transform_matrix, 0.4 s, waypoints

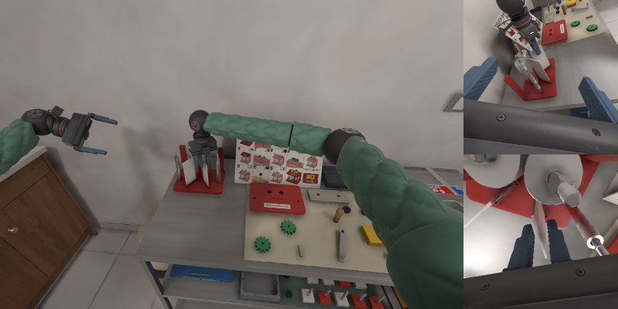R 856 -36 1014, 0 0 -100, 26 -97 0, 19. L 847 298 1197, -11 -94 -31, -79 28 -55, 110. Base. Camera 153 -14 1569, 79 -16 -59, -20 -98 0
right matrix: 0.967 0.256 0.001 0.856 0.256 -0.967 0.003 -0.036 0.002 -0.002 -1.000 1.014; gripper: 0.019
left matrix: -0.602 -0.790 -0.113 0.847 -0.184 0.275 -0.944 0.298 0.777 -0.548 -0.311 1.197; gripper: 0.110
base: 0.000 0.000 0.000

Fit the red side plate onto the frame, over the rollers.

right matrix: 0.963 0.269 0.001 0.855 0.269 -0.963 0.002 -0.041 0.002 -0.002 -1.000 1.074
left matrix: -0.603 -0.790 -0.113 0.847 -0.184 0.276 -0.943 0.298 0.776 -0.548 -0.312 1.197
